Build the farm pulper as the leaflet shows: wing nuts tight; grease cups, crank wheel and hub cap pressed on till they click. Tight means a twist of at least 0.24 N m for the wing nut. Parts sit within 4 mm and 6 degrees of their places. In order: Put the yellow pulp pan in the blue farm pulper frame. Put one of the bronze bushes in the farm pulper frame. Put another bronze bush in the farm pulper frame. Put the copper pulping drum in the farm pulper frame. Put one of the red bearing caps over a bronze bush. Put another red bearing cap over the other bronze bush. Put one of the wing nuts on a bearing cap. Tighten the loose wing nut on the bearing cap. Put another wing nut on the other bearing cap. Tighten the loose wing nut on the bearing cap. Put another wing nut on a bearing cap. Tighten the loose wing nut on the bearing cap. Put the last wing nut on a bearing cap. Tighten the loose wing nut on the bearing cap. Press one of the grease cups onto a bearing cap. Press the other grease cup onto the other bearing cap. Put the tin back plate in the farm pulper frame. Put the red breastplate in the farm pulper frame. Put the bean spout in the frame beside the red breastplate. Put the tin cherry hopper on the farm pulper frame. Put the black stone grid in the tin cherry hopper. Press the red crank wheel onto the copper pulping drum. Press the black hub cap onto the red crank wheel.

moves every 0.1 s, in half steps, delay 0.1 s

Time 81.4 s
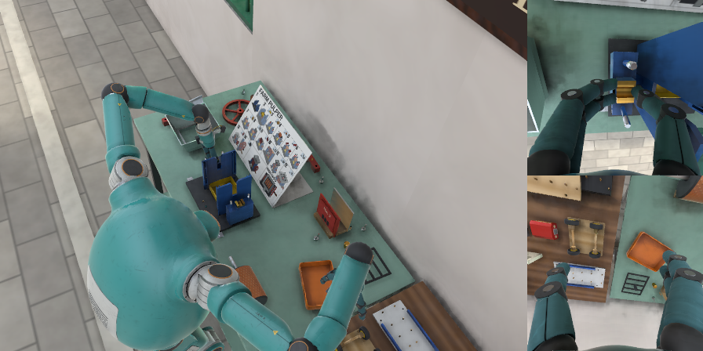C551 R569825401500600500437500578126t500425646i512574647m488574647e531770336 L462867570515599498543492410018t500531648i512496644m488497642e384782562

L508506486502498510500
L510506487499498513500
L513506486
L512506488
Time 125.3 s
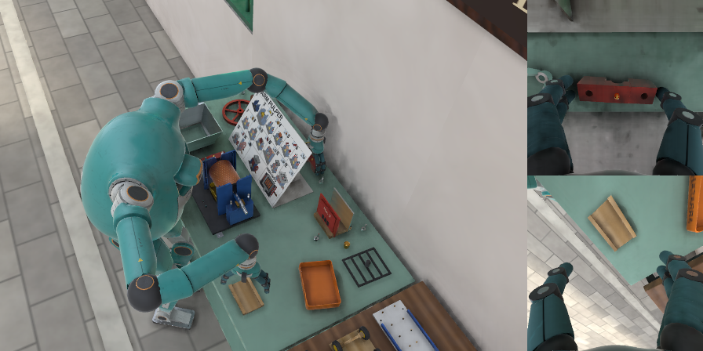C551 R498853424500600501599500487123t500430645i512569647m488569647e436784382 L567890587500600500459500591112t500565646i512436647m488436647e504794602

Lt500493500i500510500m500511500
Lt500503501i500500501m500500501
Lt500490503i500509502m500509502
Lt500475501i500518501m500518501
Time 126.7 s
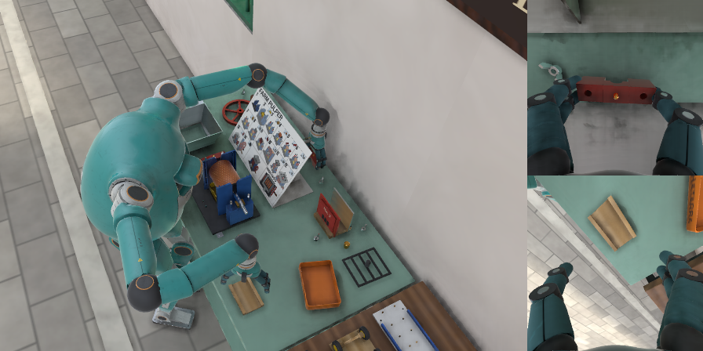C551 R498853424501600501599500487123t500430645i512569647m488569647e436784382 L568883587500600500459500591094t500557646i512446648m488446648e504789603

Lt500467497
L500498500
L500478500500502500500t500470498i500524499m500524499
L503442499500506500500i500523499m500523499
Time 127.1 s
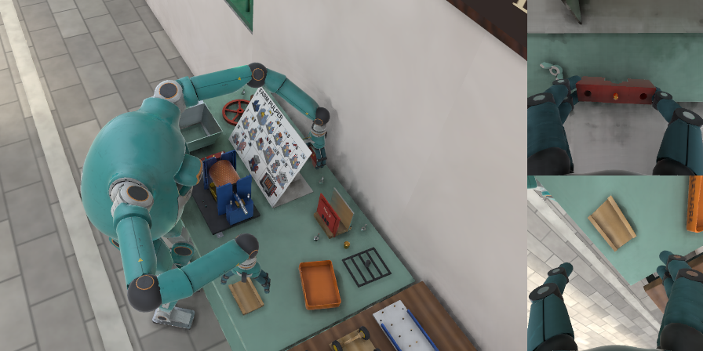C551 R498853424500600501599500487123t500430645i512569647m488569647e436784382 L567883588500600500460500591094t500557646i512446647m488446647e504789603

L503408499500510500500t500472499i500522499m500522499
L497390501500516500500
L496380498500522500500t500473500i500521500m500521500
L499372497500526500500t500474500
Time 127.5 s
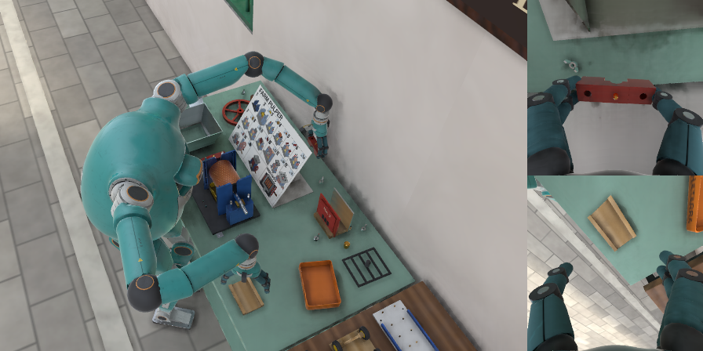C551 R498853424501600501599500487123t500430645i512569647m488569647e436784382 L568863588501600500468500595094t500557646i512446647m488446647e501779606

L499370497502526501500i500520500m500520500
L500370500502528501500
L492376494499530502500
L479382484499532502500e478446495
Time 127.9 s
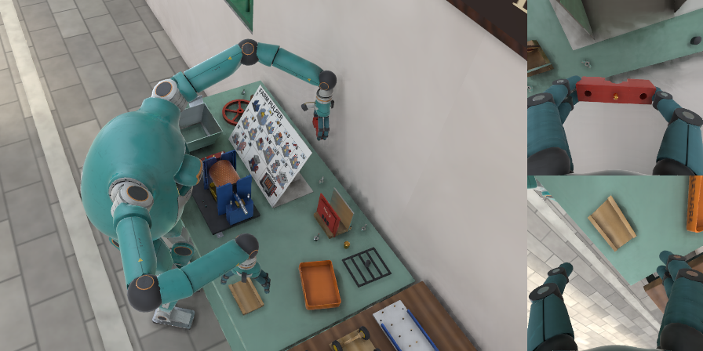C551 R498853424500600501599500487123t500430645i512569647m488569647e436784382 L567835587501600500489500599094t500557646i512446647m488446647e496767608

L457402463500532500500
L435432436500532500500
L417464421502534501500
L412486412500536500500t500473499i500521500m500521500
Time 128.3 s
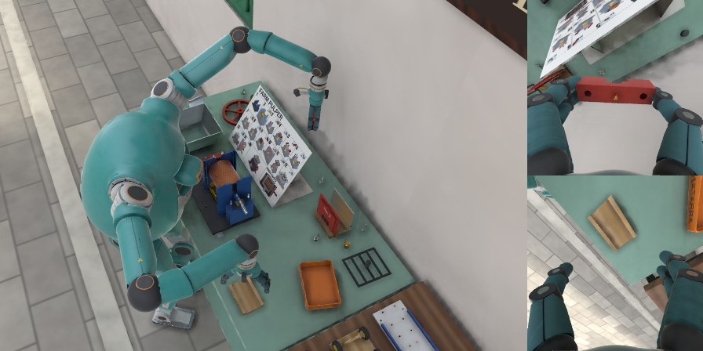C551 R498853424500600501599500487123t500430645i512569647m488569647e436784382 L556817577501600500513500599094t500557646i512446647m488446647e490755609

L413496411499534502500
L413498411499534502500
L411498410499536502500
L408498408499536502500e492474479
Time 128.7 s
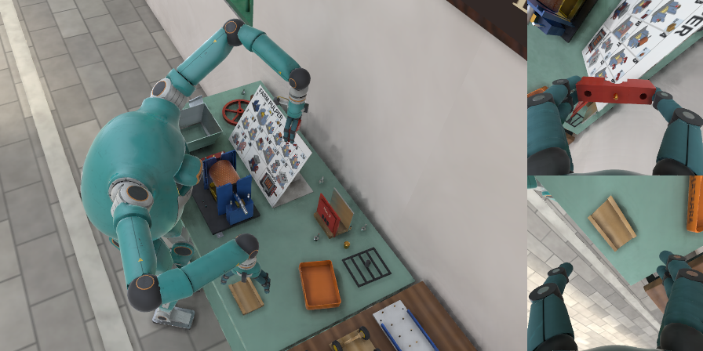C551 R498853424500600501599500487123t500430645i512569647m488569647e436784382 L537816559501600500538499592094t500557646i512446647m488446647e484749611

L405498405499534502500e492468470
L407496405499534502500
L410498407499534502500
L413498411499532502500
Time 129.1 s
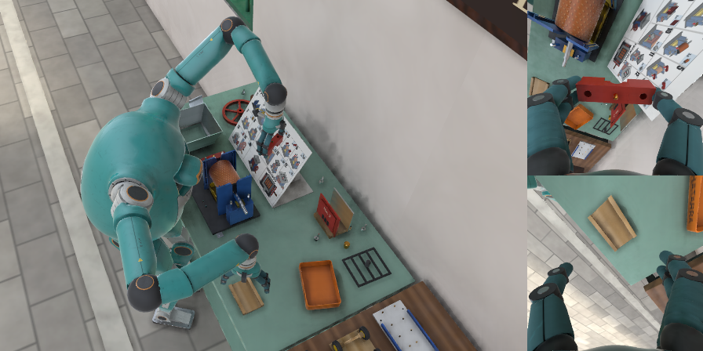C551 R498853424500600501599500487123t500430645i512569647m488569647e436785382 L517815539500600500561499579094t500557646i512446647m488446647e483743605

L413506415499530502500
L413516419498530499500
L424540431498528499500
L441574445499526502500
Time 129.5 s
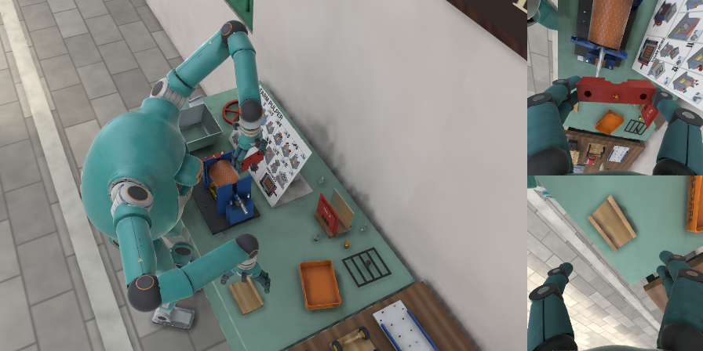C551 R498853424500600501599500487123t500430645i512569647m488569647e436784382 L498818521501600500578499563094t500557646i512446647m488446647e484739593

L464604462499524502500e534526439
L487616481499522502500
L498610495499518502500
L501594503497510501500
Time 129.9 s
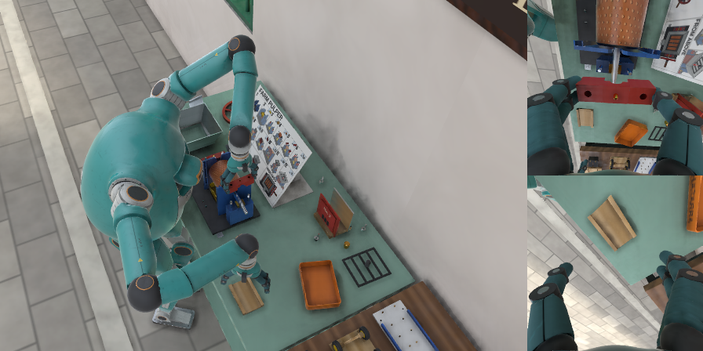C551 R498853423500600501599500487123t500430645i512569647m488569647e436784382 L491840514500600501587500549094t500557646i512446647m488446647e491744580

L500564504498506499500
L499530502
hold
hold
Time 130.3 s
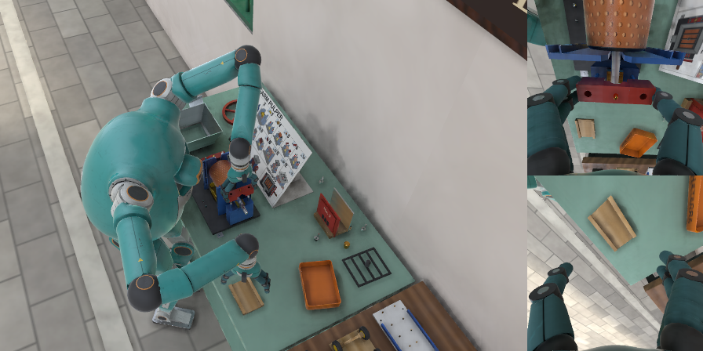C551 R498853424501600501599500487123t500430645i512569647m488569647e436784382 L491852515500600500589500545094t500557646i512446647m488446647e496751576

hold
L500506500502498501500
L499514497
L497518497
L498518499
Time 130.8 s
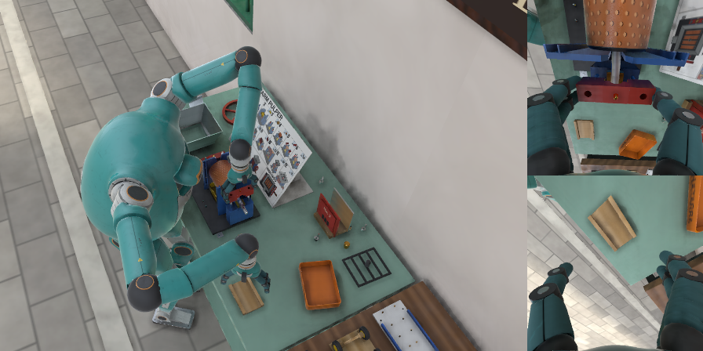C551 R498853424500600501599500487123t500430645i512569647m488569647e436784382 L491853514499600501589500546094t500557646i512446647m488446647e496751575

L499522502
L499526502
L500526500
L500522500
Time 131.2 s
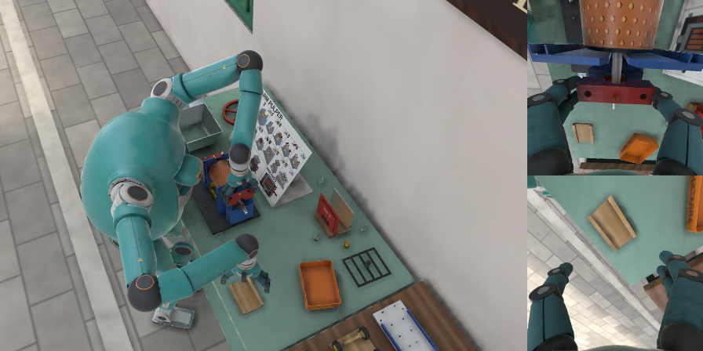C551 R498853424500600501599500487123t500430645i512569647m488569647e436784382 L491858514500600501589500546094t500557646i512446647m488446647e498754573

L502514501
L501506503
L500502500
L498502499
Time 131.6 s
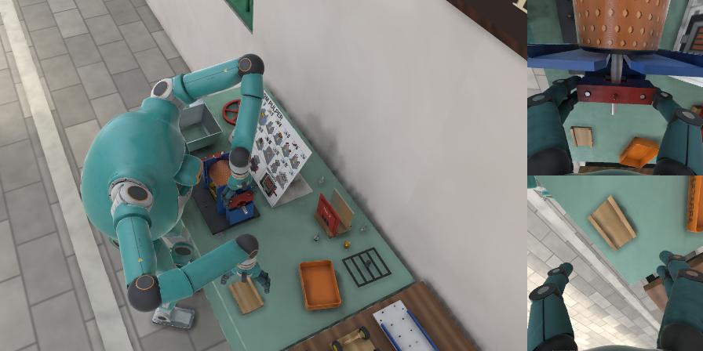C551 R498853424500600501599500487123t500430645i512569647m488569647e436784382 L491861514499600500589500546094t500557646i512446647m488446647e499756572

L498504499
L500508500
L500512500
L500512500
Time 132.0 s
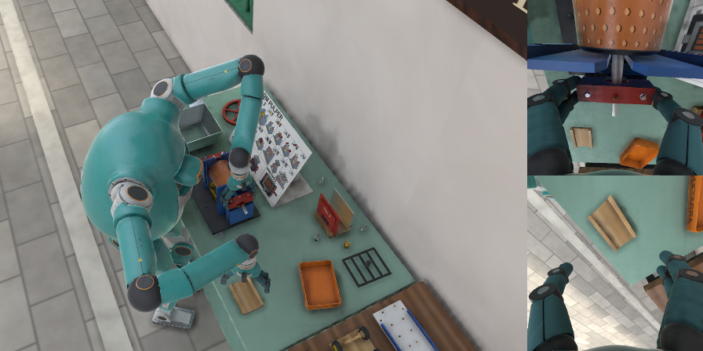C551 R498853424501600501599500487123t500430645i512569647m488569647e436784382 L491863514499600501589500546094t500557646i512446647m488446647e499756571

L500508500
hold
hold
hold
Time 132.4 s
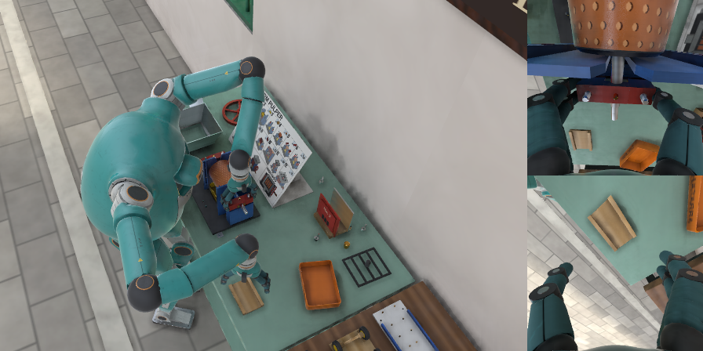C551 R498853424500600501599500487123t500430645i512569647m488569647e436784382 L491865514499600501589500546095t500557646i512446647m488446647e499758570

Lt500486501i500511501m500511501
Lt500501500i500500501m500500501
Lt500502500i500498500m500498500
Lt500503500i500498500m500498500
Lt500503500i500497500m500497500
Lt500508500i500493500m500493500
Lt500508500i500491500m500492500
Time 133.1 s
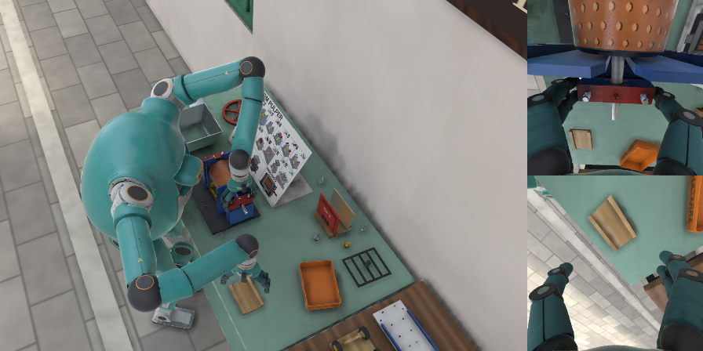C551 R498853424500600501599500487123t500430645i512569647m488569647e436784382 L491865514499600500589500546102t500561646i512442647m488442647e499758570

Lt500505499i500493499m500493499
hold
hold
hold
hold
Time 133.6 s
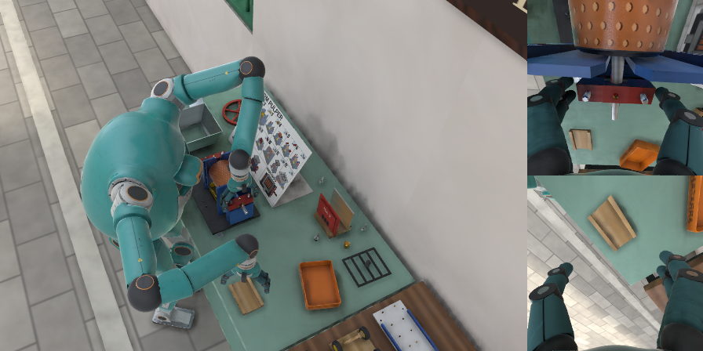C551 R498853424500600501599500487123t500430645i512569647m488569647e436784382 L491865514499600501589500546116t500567645i512434646m488434646e499758570

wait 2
L498482499
L497462497
L498452499
L501452503e484472517
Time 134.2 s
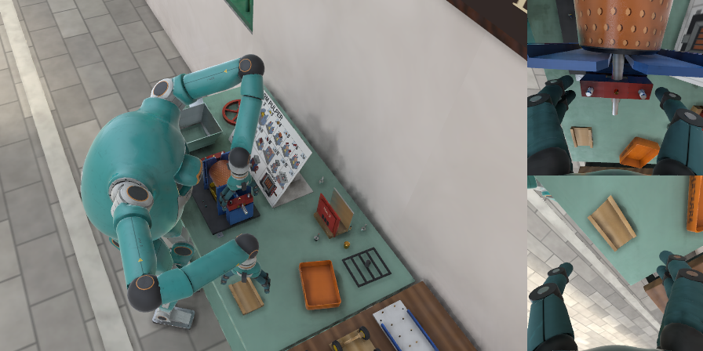C551 R498853424500600501599500487123t500430645i512569647m488569647e436784382 L491860514500600500589500546116t500567645i512434646m488434646e498755572

L508440512
L515424524
L527410543
L537406558
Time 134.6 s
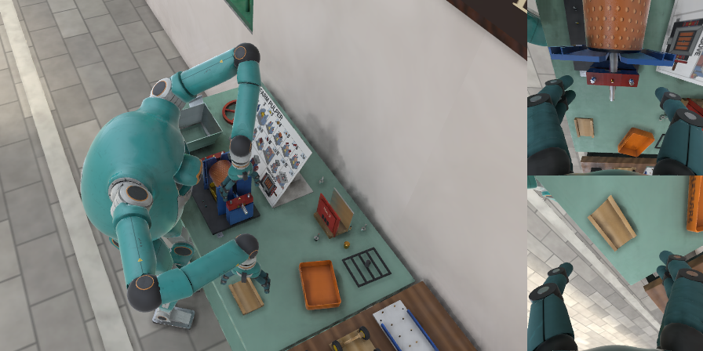C551 R498853423500600501599500487123t500430645i512569647m488569647e436784382 L492847517500600500589500546116t500567645i512434646m488434646e494748579

L538410576
L532422591
L522440606
L513456618e441508607
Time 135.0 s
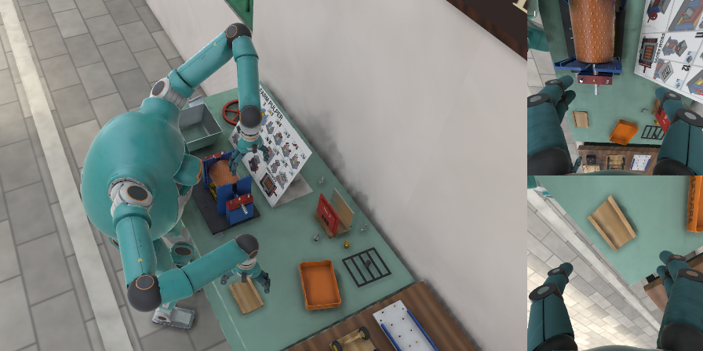C551 R498853424500600501599500487123t500430645i512569647m488569647e436784382 L500828532500600500589500546116t500567645i512434646m488434646e486744601

L508466624e433518610
L504470622e431530605
L506470623e427534594
L507472621
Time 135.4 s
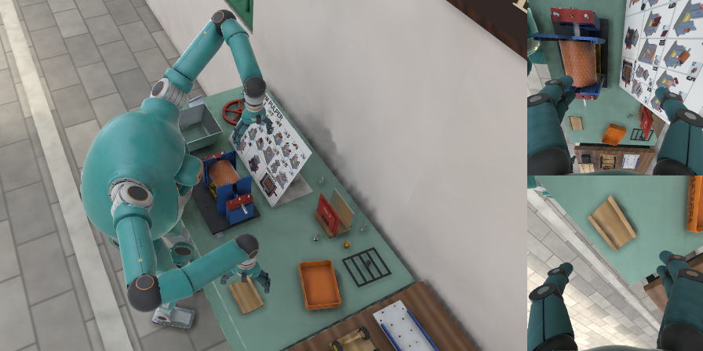C551 R498853424501600501599499487123t500430645i512569647m488569647e436784382 L502820558500600500589501546116t500567645i512434646m488434646e472749625

L506472623
L504474627
L504476627501498498500
L508476620
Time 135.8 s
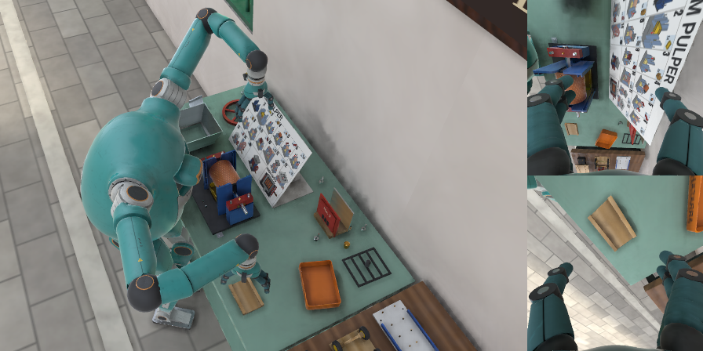C551 R498853424501600501599500487123t500430645i512569647m488569647e436784382 L504814585499600499589501546116t500567645i512434646m488434646e456759643

L508478604
L505482586
L503490547
L502496516
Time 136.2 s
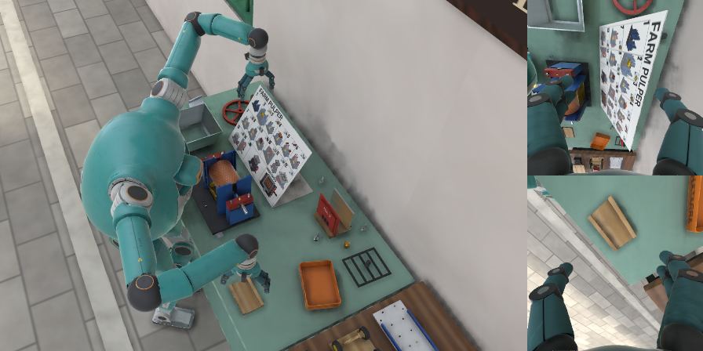C551 R498853424501600501599500487123t500430645i512569647m488569647e436784382 L505809607500600499589500546116t500567645i512434646m488434646e446768650

L502500501
hold
hold
hold
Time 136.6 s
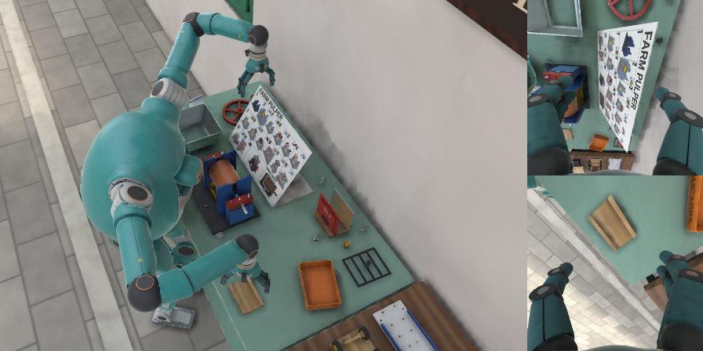C551 R498853423500600501599500487123t500430645i512569647m488569647e436784382 L505809609500600500589500547116t500567645i512434646m488434646e445768650

B501498502
B504492508
B509484517
B513477525
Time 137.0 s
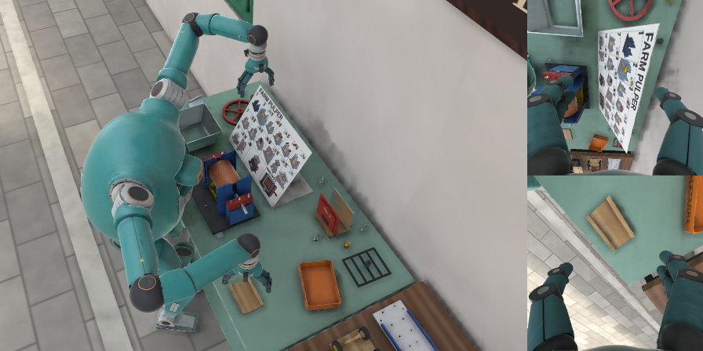C551 R500852423501600500599499489123t500430645i512569647m488569647e438784381 L504809609500600499588500548116t500567645i512434646m488434646e444768649

B516472530
B518470532
B518470532
B516473529
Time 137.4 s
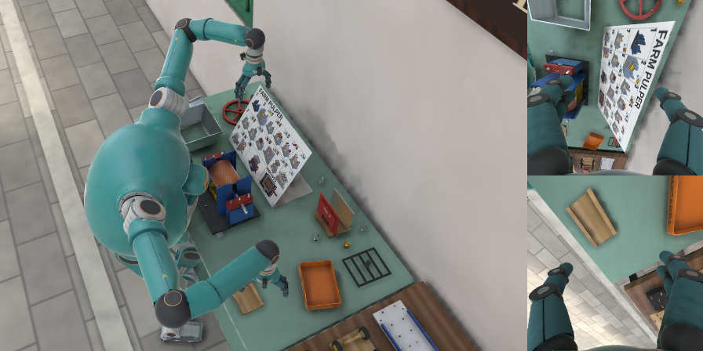C551 R514853418500600501600500498123t500430645i512569647m488569647e455784372 L502809604500600500583500556116t500567645i512434646m488434646e439768640

B512479523
B507487515
B503495507
hold
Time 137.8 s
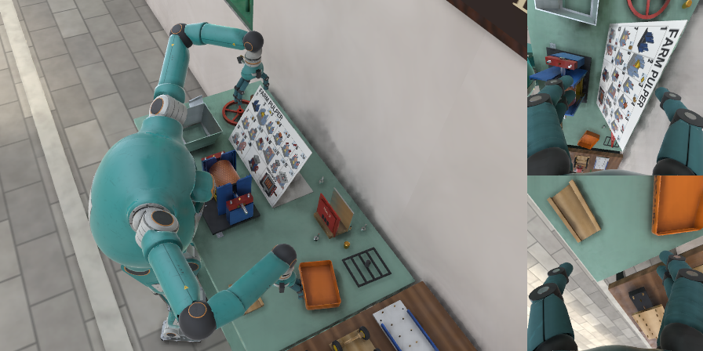C551 R524853416500600501600500504123t500430645i512569647m488569647e469784366 L500808600500600500580500561116t500567645i512434646m488434646e434768632

hold
hold
hold
hold
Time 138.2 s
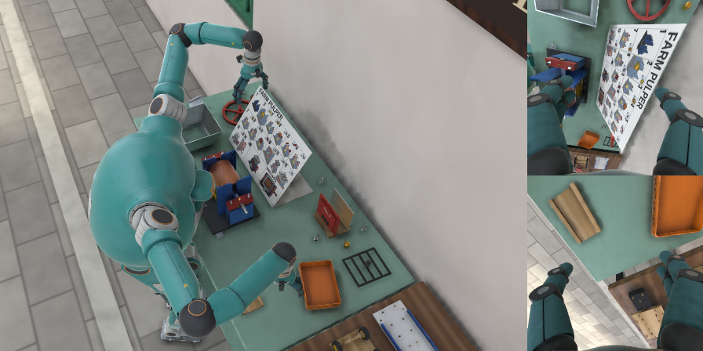C551 R524853417500600501600500504123t500430645i512569647m488569647e470784366 L500809601500600500580500561116t500567645i512434646m488434646e434768632

hold
hold
R511506525500482500500t500509500i500492500m500492500
R524514548500462500500t500513500i500489500m500489500
R535518564500450500500i500489500m500489500
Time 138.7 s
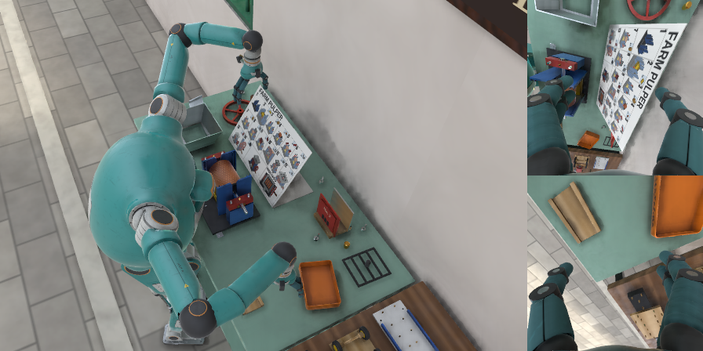C551 R525853419500600501600500509120t500431646i512568647m488568647e472785367 L500809601500600500579500561116t500567645i512434646m488434646e434768632

R538518567498444499500t500507500i500490500m500490500
R536518567498440499500t500504500i500489500m500489500
R532520565500440500500t500504500i500489500m500489500
R531520562501440498500t500505500i500489500m500489500
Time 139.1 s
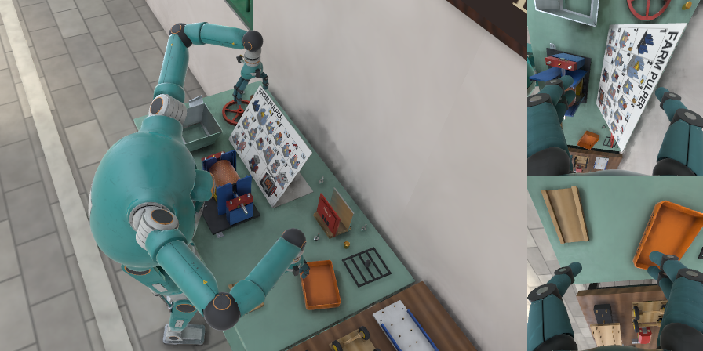C551 R533857432500600500588500548094t500443646i512554647m488554647e485792375 L500809601500600500579500561116t500567645i512434646m488434646e434768632

R530518560501440498500t500507500i500489500m500489500e545516546
R530516555501440498500t500508500i500489500m500489500
R531516553500440500500t500509500i500489500m500489500
R531514553500440500500t500509500i500488500m500488500
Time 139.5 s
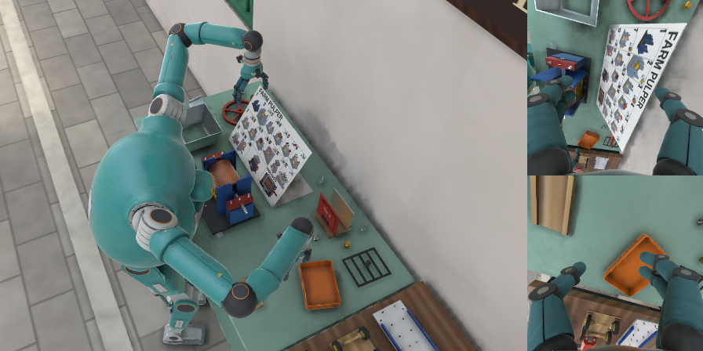C551 R540861445500600501558499581074t500450646i512541647m488541647e496796385 L500809601500600500579500561116t500567645i512434646m488434646e434768632

R529510557501438498500t500509500i500488500m500488500
R525512557501438498500t500509500i500487500m500487500
R525516557498440499500t500511500i500494500m500494500
R526518555498440499500t500512500i500494500m500494500
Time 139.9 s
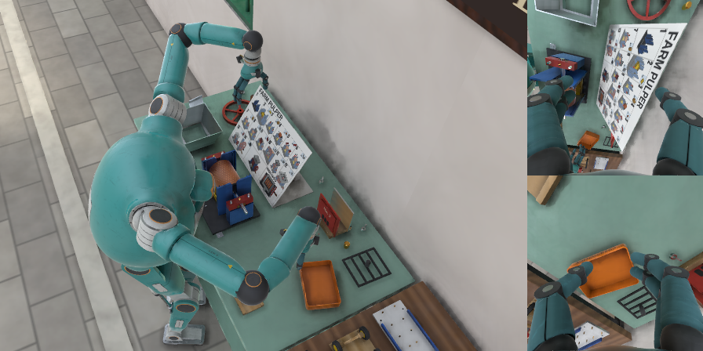C551 R546864457500600501516499599050t500461646i512527647m488527647e503800396 L500809601500600500579500561116t500567645i512434646m488434646e434768632

R527516556501440498500t500512500e526506555
R525516557501440498500t500503499i500495499m500495499
R526514560500440500500t500512496i500489496m500489496
R530514564500440500500t500503499i500498499m500498499
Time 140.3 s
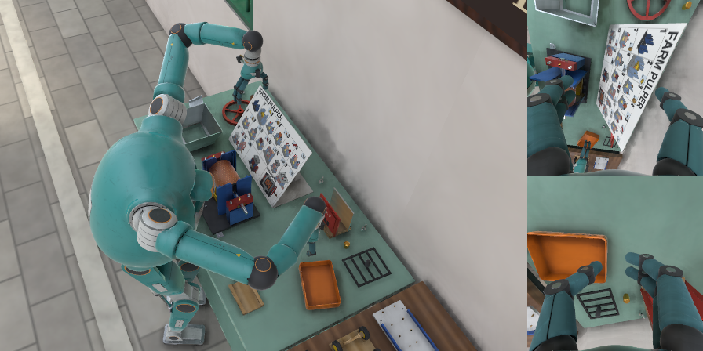C551 R552868469500600500472500596032t500473646i512522647m488522647e509802408 L500809601500600500579500561116t500567645i512434646m488434646e434768632

R535514568501440498500t500511497i500493498m500493498
R537522574501440498500t500499502i500505502m500505502
R537532574500444500500t500502500i500500501m500500501
R530544560500458500500t500497502i500505501m500505501
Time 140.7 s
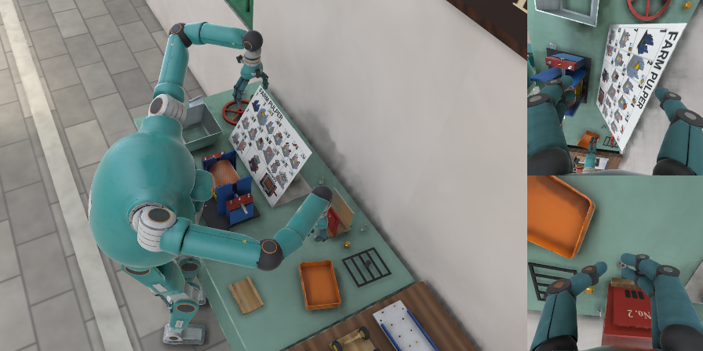C551 R559871484500600500433500574018t500481643i512516645m488516645e514805425 L500809601500600500579500561116t500567645i512434646m488434646e434768632

R522550538501474498500m500503501
R512536518499488497500
hold
R500500500501500498500m500501500
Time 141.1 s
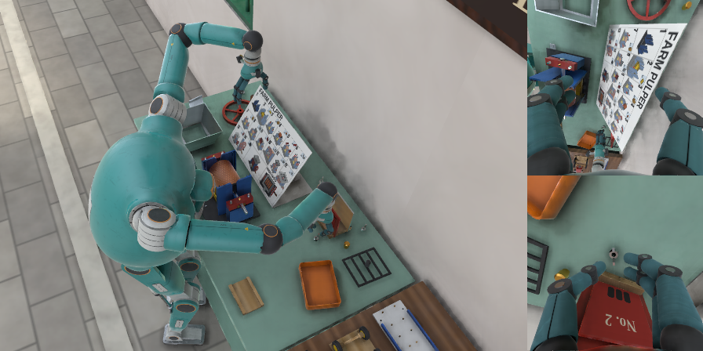C551 R564880493499600500418500558025t500478645i512520646m488520647e514810440 L500809601500600500579500561116t500567645i512434646m488434646e434768632

hold
hold
R503526499500506500500
R503550497500510500500
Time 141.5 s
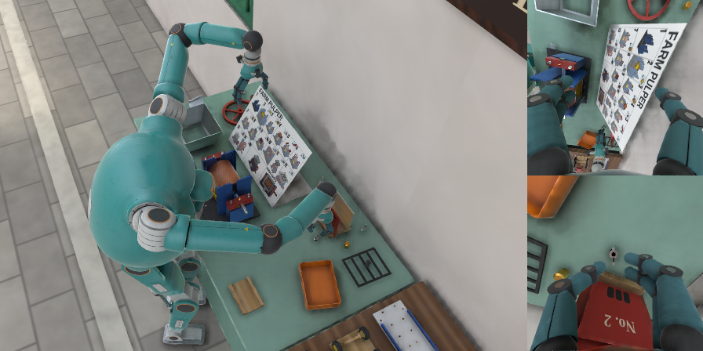C551 R564880493500600500418500557026t500478645i512521646m488521647e514810439 L500809601500600500579500561116t500567645i512434646m488434646e434768632

R501548498500508500500
R501528498
R501522498
R501524498
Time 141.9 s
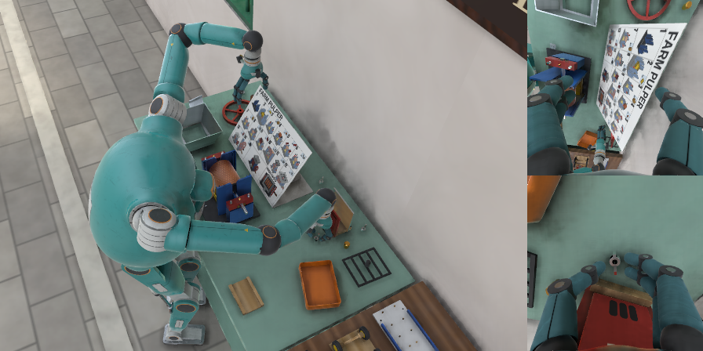C551 R565889493500600500421500562026t500478645i512521646m488521647e513815441 L500809601500600500579500561116t500567645i512434646m488434646e434768632

R500516500
hold
hold
Rt500504500i500497500m500496500
Rt500505500i500496500
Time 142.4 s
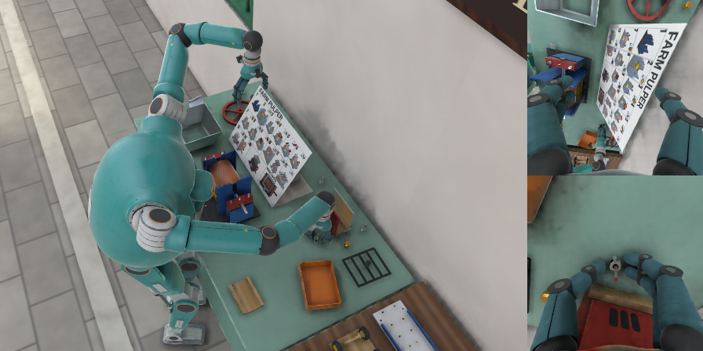C551 R565892493500600500421500562026t500478645i512521646m488521646e512817442 L500809601500600500579500561116t500567645i512434646m488434646e434768632

Rm500495500
Rt500505500i500496500m500495500
Rt500505500i500496500m500495500
Rt500505500m500495500
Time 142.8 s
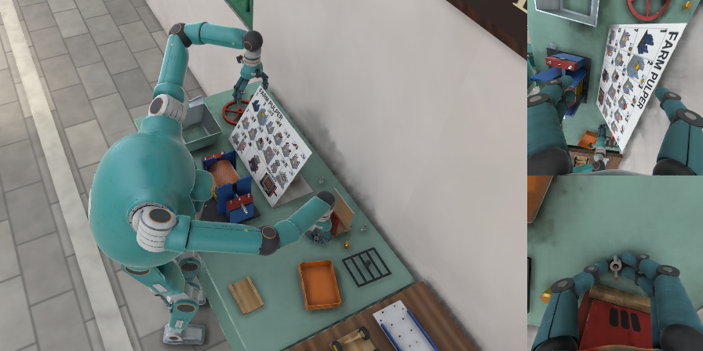C551 R565892493500600500421500562018t500482645i512517646m488516646e512817442 L500809601500600500579500561116t500567645i512434646m488434646e434768632

Rt500505500i500496500m500495500
Rt500505500i500496500m500495500
Rt500503500m500499500
Rt500500499i500496501
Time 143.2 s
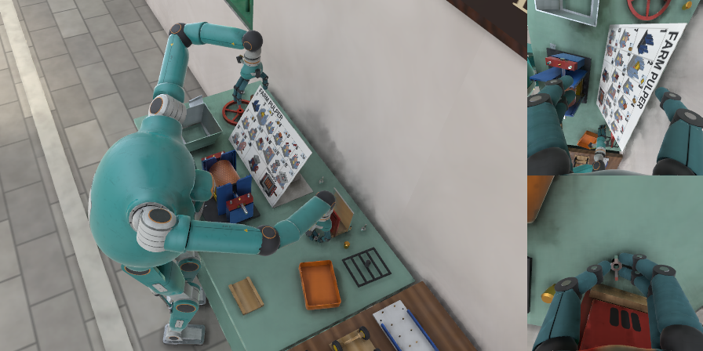C551 R565892492501600500421501562010t500486646i512513646m488512647e512817442 L500809601500600500579500561116t500567645i512434646m488434646e434768632

Rt500503499i500499500m500498499
Rt500506498i500498499m500495498
Rt500510497i500497498m500493498
Rt500511496i500495497m500492497
